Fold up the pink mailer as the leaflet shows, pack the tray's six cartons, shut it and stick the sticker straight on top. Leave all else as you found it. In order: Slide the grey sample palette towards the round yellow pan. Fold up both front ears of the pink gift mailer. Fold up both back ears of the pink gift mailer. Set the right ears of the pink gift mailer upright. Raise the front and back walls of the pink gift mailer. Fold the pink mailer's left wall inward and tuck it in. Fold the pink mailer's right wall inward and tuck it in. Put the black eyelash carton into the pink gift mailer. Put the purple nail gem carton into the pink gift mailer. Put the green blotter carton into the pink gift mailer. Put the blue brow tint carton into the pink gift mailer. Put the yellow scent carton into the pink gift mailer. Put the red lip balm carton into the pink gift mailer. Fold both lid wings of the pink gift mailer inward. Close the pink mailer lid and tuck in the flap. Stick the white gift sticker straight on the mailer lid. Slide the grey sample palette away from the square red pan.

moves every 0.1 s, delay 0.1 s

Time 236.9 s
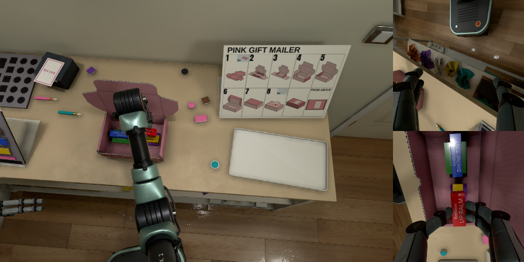C570 R456723334501600501509499600022t500481645i512520646m488519647e474686259 L360729268546589507413547486126t500575645i512426647m488426647e338700188

R502498499500500501500
R501499499
hold
hold
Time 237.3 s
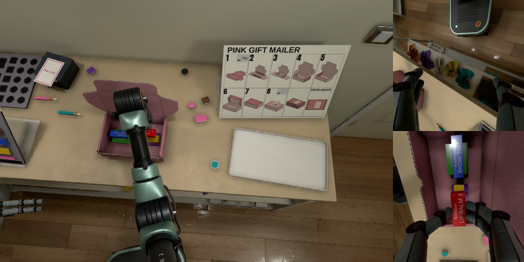C570 R456723334500600500510500600022t500481645i512520646m488519647e474686259 L360729268546589507413547486126t500575645i512426647m488426647e338700187

R501499499
R502499499
hold
R502500499
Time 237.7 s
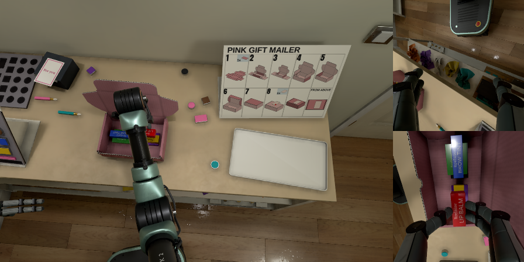C570 R456723334500600500510500600022t500481645i512520646m488519647e474686259 L360729268546588507413547486126t500575645i512426647m488426647e338700188

hold
R501499499
hold
R500507500
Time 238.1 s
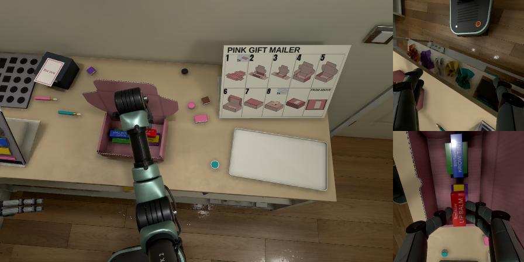C570 R457723334500600500510500600022t500481645i512520646m488519647e474686259 L360729268546589507413547486126t500575645i512426647m488426647e338700188

R498523501
R498530501
R499524500
R500514500
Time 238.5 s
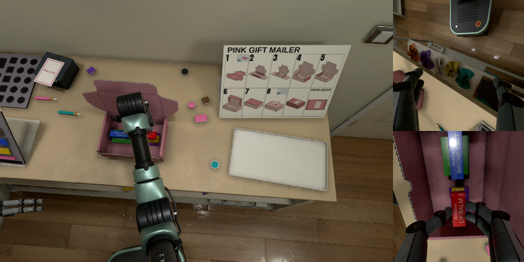C570 R456732334500600500510500600022t500481645i512520646m488519647e475687258 L360729268546589507413547486126t500575645i512426647m488426647e338700188

R500505499
hold
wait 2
Rt500504499i500497499m500496499
Rt500501500i500499500m500499500
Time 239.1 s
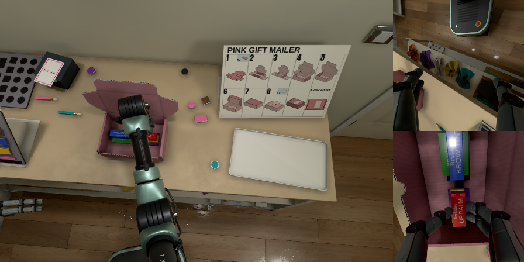C570 R456735334500600500510500600022t500480645i512520646m488520647e475687258 L360729268546589507413547486126t500575645i512426647m488426647e338700188

Rt500498500i500502500m500502500
Rt500497500i500503500m500503500
Rt500496500i500504500m500504500
Rt500492500i500508500m500508500
Rt500492500
hold
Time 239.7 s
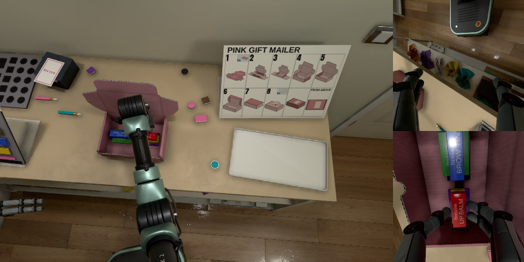C570 R455735334500600500510500600032t500476646i512524646m488524647e475687258 L360729268546588507413547486126t500575645i512426647m488426647e338700188

hold
hold
R501487499501500500500 L501499500500499500500
R502466498502500502500 L501498500499497500500
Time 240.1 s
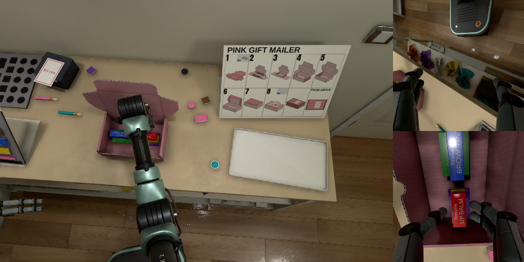C570 R455735334500600500510500600042t500470646i512529646m488529647e475687258 L360729268546589507413547486126t500575645i512426647m488426647e338700188

R501460496506500508500 L503496503496491498500
R501470492512499517500 L505494507492482496500
R503483486513498522500 L507493510488475495500
R506490481510497522500 L508491511487473494500
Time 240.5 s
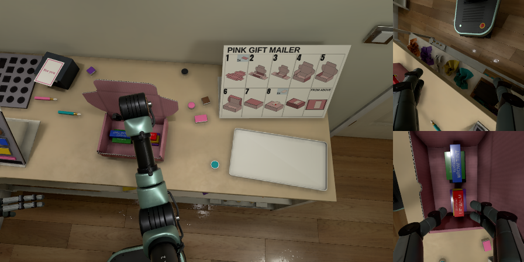C570 R455722333488599510510491599042t500470646i512529646m488529647e478691254 L361728270547588508417548471126t500575645i512426647m488426647e338700189

R507492476505496519500 L508491512487472494500
R509494473500494516500 L506492511487473494500
R511495470497493513500 L505492511486473493500
R512495469495493511500 L506492511486474493500
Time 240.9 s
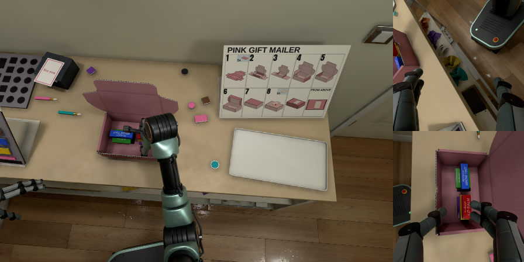C570 R457718324460590517507485599042t500470646i512529646m488529647e493701244 L364725275551585511441544432126t500575645i512426647m488426647e341701194

R513496469493492510500 L506491512486473493500
R513498471492492509500 L506491512485473493500
R511499475493493507500 L507491512485474492500
R509499479494494506500 L507491511485474492500
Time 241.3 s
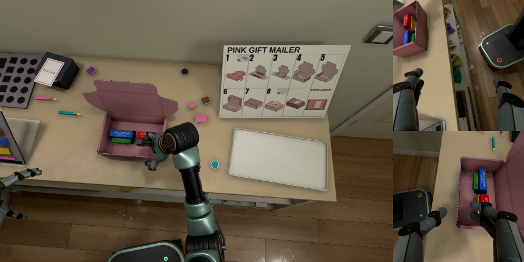C570 R462716311446584504498493600043t500470646i512529646m488529647e509702238 L367721280555582514478531407126t500575645i512426647m488426647e343701198

R507499484496496505500 L506491511485475492500
R505500489498497505500 L506492511485475492500
R503500495 L505494507488481494500
L503497503494491497500
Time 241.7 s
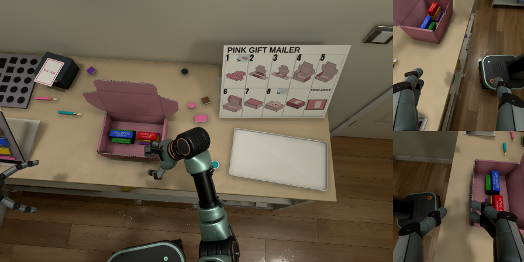C570 R464716304440580496492499600043t500470646i512529646m488529647e517701235 L370717285559579517517508402126t500575645i512426647m488426647e345701203

R500499499501500501500 L501499500499497499500
hold
R500499498500500500500
R501497499 L500497499
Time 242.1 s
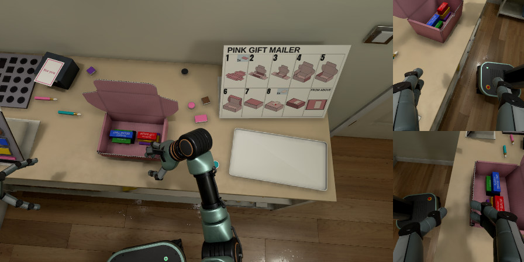C570 R465717303438579496491498600043t500470646i512529646m488529647e519701234 L371717286559579518526503403126t500575645i512426647m488426647e345701203

R500491500e499492501 L500491499e500492502
R500483500e499483501 L500483499e501483501
R500476499e499478501 L500476499e500478502
R501473498e500478503 L500473498e499478503
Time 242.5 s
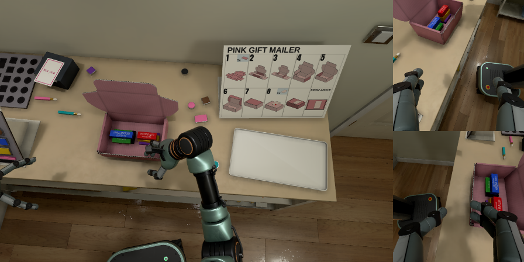C570 R465713304439579496491499600043t500470646i512529646m488529647e518698235 L371713286559579518526503403126t500575645i512426647m488426647e345698203

R500475499e499479502 L500475499e500479503
R500478499e499479501 L500478499e501479502
R500480499e499480500 L500480499e501479501
R500479499e499480500 L500479499e501479501
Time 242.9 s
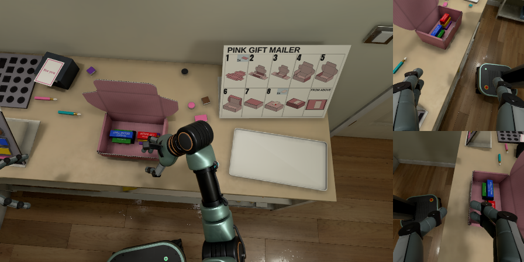C570 R465702303439579496491498600043t500470646i512529646m488529647e519688235 L371703286559579518526503403126t500575645i512426647m488426647e345688204

R500480499e499479500 L500480499e501479501
R500486499e498481498 L500485499e503481500
R501493499
L501498499
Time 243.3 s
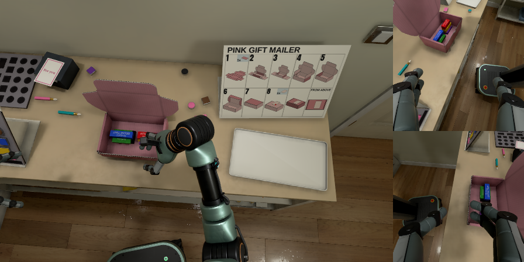C570 R465695303439579496491499600043t500470646i512529646m488529647e518680235 L371695286559579518525503403126t500575645i512426647m488426647e345680203

R500499499
hold
hold
hold
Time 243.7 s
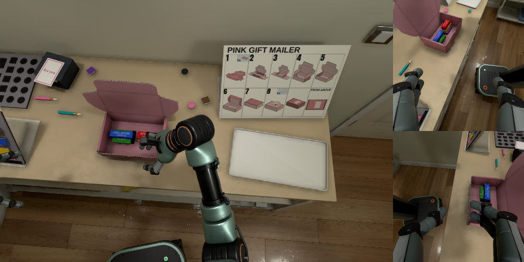C570 R465694303439579496491499600043t500470646i512529646m488529647e518679235 L371695286559579518526503403126t500575645i512426647m488426647e345679203

B507501493
B520502482
B534503470
B545503461
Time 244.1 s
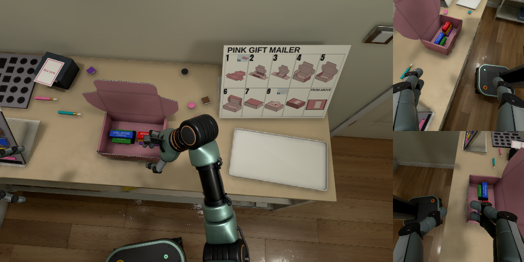C570 R468693306439579499495498600043t500470646i512529646m488529647e519679236 L373694292560578517522504403126t500575645i512426647m488426647e345679209

B553503454
B556504451
B556504450
B550503455
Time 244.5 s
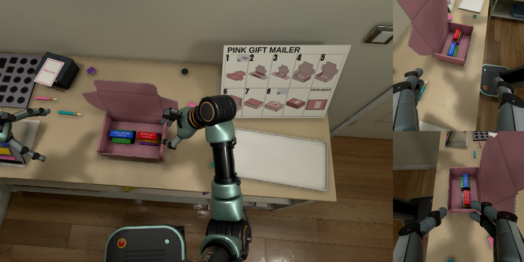C570 R480695325439579506508499600043t500470646i512529646m488529647e521679246 L385695324561579508509503400126t500575645i512426647m488426647e345679242

B542502462
B530502472
B516502485
hold
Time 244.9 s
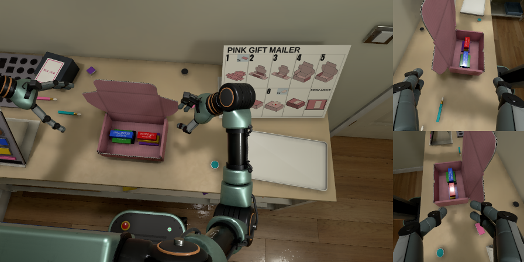C570 R492695336440579512518499598043t500470646i512529646m488529647e525679254 L397695345562579501498503400126t500575645i512426647m488426647e349679270

hold
hold
hold
hold
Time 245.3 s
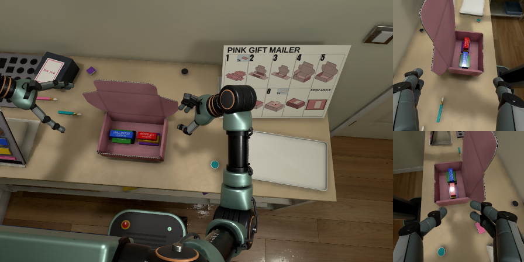C570 R491694334440579513519498598043t500470646i512529646m488529647e525679254 L396694343562579502498503400126t500575645i512426647m488426647e349679271

hold
hold
hold
hold
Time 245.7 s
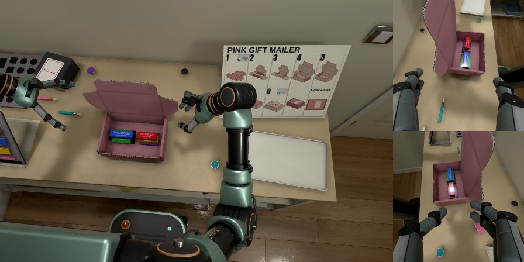C570 R492694336440579513519499598043t500470646i512529646m488529647e524679255 L397695345562579501498503400126t500575645i512426647m488426647e349679272

hold
R496500520t500502500i500499500m500498500 L506498520t500491500i500508500m500509500
R492501540t500506499i500496500m500496499 L513498538t500488500i500512500m500512500
R487506541t500502500i500499500m500499500 L517503538499501500500t500489500i500511500
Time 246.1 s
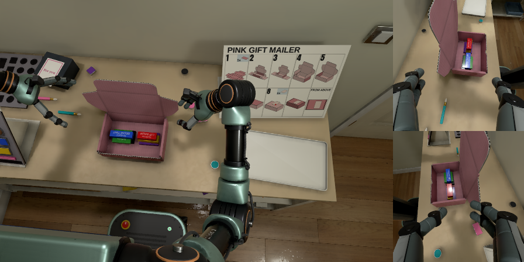C570 R490694340440579513519498598041t500471646i512529646m488529647e522679258 L398694349562578502498503400122t500570646i512431647m488431648e352679275

R484512531t500499500 L517510526t500492499i500511499m500510499
R484514514 L516514510t500493500i500511500m500510500
R484515502 L516516500t500494500i500511500m500511500
R485517499 L516518497t500494500i500512500m500511500
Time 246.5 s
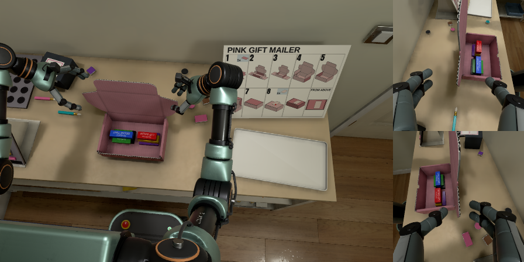C570 R484700353440579512518499598039t500471645i512528646m488528647e511677269 L405699360562578500497502400097t500559646i512445647m488444647e363677284

R486517501 L514518499t500493500i500512500m500511500
R491510502 L508512501t500493500i500512500m500511500
Lt500492500i500512500m500511500
Lt500492500i500512500m500512500
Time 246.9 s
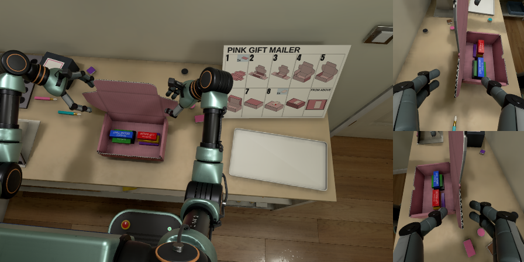C570 R479706353440579512519499598040t500471645i512528646m488528647e506679269 L410706359562578500497502400076t500551646i512459647m488457647e369678283

L500498498t500491500i500511500m500512500
Lt500491500i500505500m500506500
Lt500490500i500504500m500506500
Lt500488500
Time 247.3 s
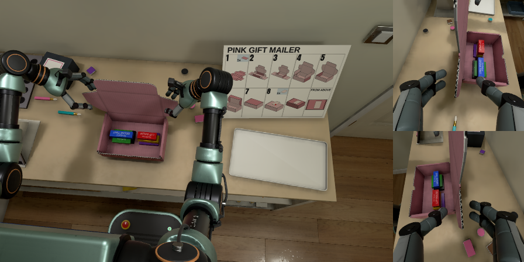C570 R479706353440579513519498598040t500471645i512528646m488528647e506679269 L410705359562579500498502400054t500540646i512470647m488468647e369678283

Rt500501500m500499500 Lt500498499i500503499m500503499
Rt500505500i500495500m500495500 Lt500493498i500509498m500508498
R500499499 Lt500495500i500505500m500505500
Rt500505500m500495500 Lt500496501i500504501m500504501
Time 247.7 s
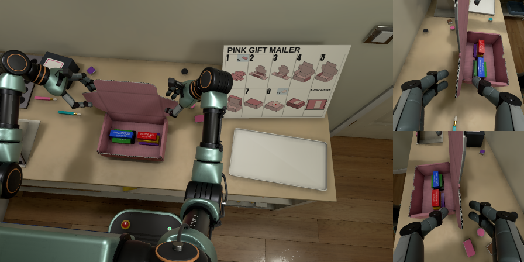C570 R479706353440579513519499598035t500473645i512526646m488525647e506679269 L410706360562579500498502400040t500532645i512475646m488474646e369678283

Rt500505500i500496500m500495500 Lt500497501i500503501m500503501
Rt500505500i500496500m500495500 Lt500495500i500504500m500505500
Rt500505500i500496500m500495500 Lt500495500i500505500m500506500
Rt500505500i500496500m500495500 Lt500495500i500505500m500505500
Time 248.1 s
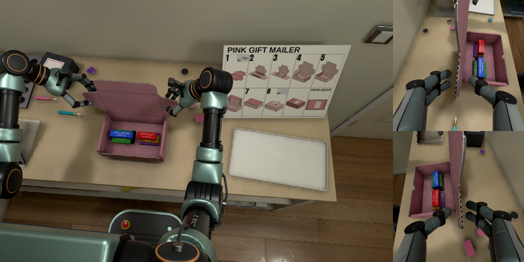C570 R480706353440579513519499598024t500479645i512521646m488520647e506679269 L410706359562579500498502400031t500527646i512479647m488479647e369678283

Rt500504500i500496500m500495500 Lt500495500i500505500m500505500
Rt500504500i500496500m500495500 Lt500495500i500505500m500506500
Rt500504500i500496500m500495500 Lt500495500i500505500m500505500
Rt500504500i500496500m500495500 Lt500495500i500505500m500505500
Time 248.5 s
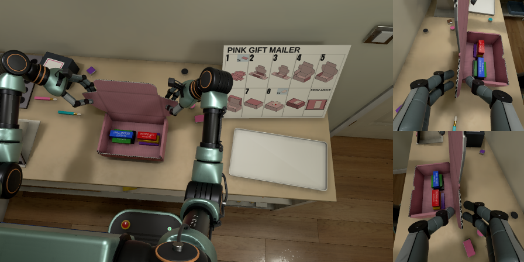C570 R480706353440579513519499598014t500485645i512517646m488514647e506679269 L410706359562579500498502400019t500521646i512485647m488485647e369678283

Rt500504500i500496500m500495500 Lt500495500i500505500m500506500
Rt500504500i500496500m500495500 Lt500495500i500505500m500506500
Rt500504500i500496500m500495500 Lt500495500i500505500m500506500
Rt500504500i500496500m500494500 Lt500495500i500505500m500505500
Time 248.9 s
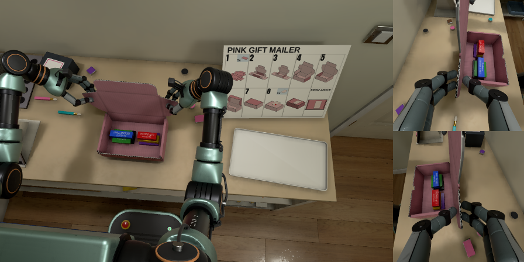C570 R480706353440579513519498598004t500489645i512512646m488509647e506679269 L410706359562579500498502400007t500515646i512491647m488491647e369678283

Rt500505500i500495500m500499499 Lt500495500i500505500
Rt500499500i500495500m500500499 Lt500495500
Ri500495500 Lt500495498i500504498m500505498
Rt500505498i500497499m500494498 Lt500489494i500509495m500511495
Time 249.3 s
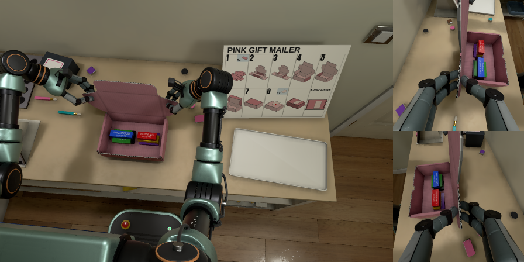C570 R480706353440579513519498598001t500490646i512508647m488509647e506679269 L410705359562579500498502400000t500511646i512494647m488494648e369678283

Rt500514494i500493496m500489496 Lt500482490i500514492m500516492
Rt500521490i500489494m500485494 Lt500482490i500514493
Rt500520489i500487493m500484493 Li500514493m500516492
R500499497497505501500t500519490 L500498496497494500500t500482491
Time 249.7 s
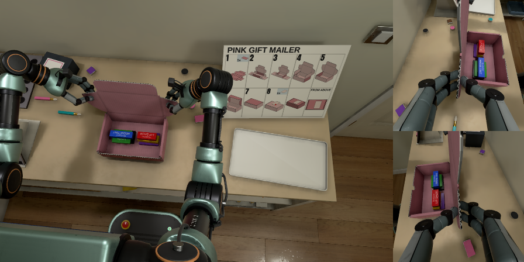C570 R479706353440579513519499598000t500493645i512507646m488507647e506679269 L410706359562579500498502400000t500510645i512495646m488495647e369678283

R500498494491514501500 L501498493492486501500
R499498492488520501500m500484492 L502498491488480501500
R497498491488522501500m500483492 L502497491487479501500
R496498492488521502500 L503498491488479501500
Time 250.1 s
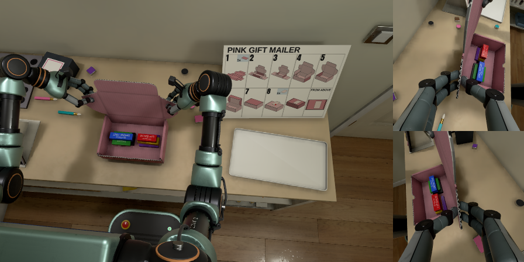C570 R479706351442580515539511591000t500493645i512507646m488508647e505680266 L411705357560580503519490402000t500510645i512496646m488495647e369680280

R494497493488521503500 L505498492488479500500
R493497493488522503500 L507498492488478500500
R492498494488522503500 L508497493488478499500
R491498495488522504500 L508498492487478499500i500512494m500518491
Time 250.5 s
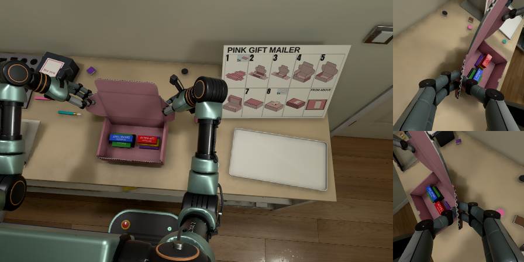C570 R478705348445582519565527571000t500493645i512507646m488508647e503682262 L412705354557582508549474417000t500510645i512496646m488494647e371682276

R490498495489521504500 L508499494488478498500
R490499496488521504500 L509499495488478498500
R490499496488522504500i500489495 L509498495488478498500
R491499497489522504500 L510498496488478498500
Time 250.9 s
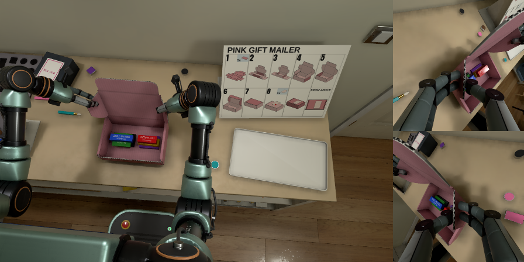C570 R475705347448583522582540541000t500492646i512507645m488508647e499684260 L415705353555583512572461443000t500511646i512497646m488495647e374683272

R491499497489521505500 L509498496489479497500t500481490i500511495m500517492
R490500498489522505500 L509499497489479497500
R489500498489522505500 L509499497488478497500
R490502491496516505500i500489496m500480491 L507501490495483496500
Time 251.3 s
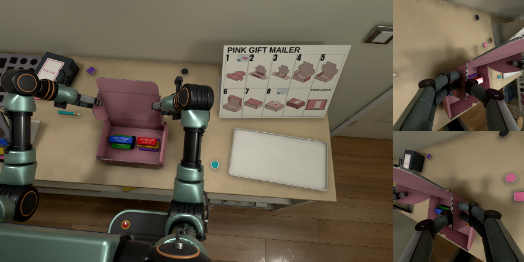C570 R472704346452584526587548506000t500491646i512508645m488509647e494685258 L417704352552584516584452475000t500511646i512496646m488493647e379684269

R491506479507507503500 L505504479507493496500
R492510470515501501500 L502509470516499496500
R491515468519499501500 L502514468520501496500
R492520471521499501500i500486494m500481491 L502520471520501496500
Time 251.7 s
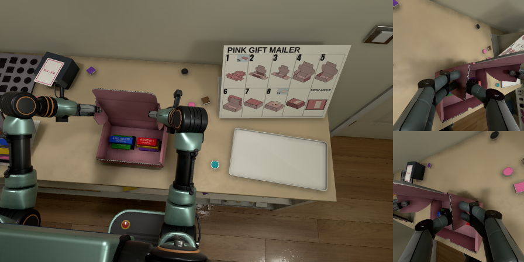C570 R470705338455579542588548504001t500491646i512509646m488510648e489688244 L417705344552578533585453478001t500512646i512495646m488492648e381688255

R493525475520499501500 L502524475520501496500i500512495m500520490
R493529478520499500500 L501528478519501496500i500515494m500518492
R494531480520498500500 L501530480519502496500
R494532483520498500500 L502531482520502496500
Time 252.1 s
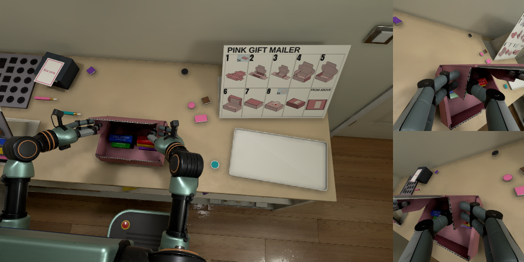C570 R469713328457562566589541519001t500492646i512510646m488510648e484687215 L417712333555562556583459463002t500512646i512494646m488493648e380687226

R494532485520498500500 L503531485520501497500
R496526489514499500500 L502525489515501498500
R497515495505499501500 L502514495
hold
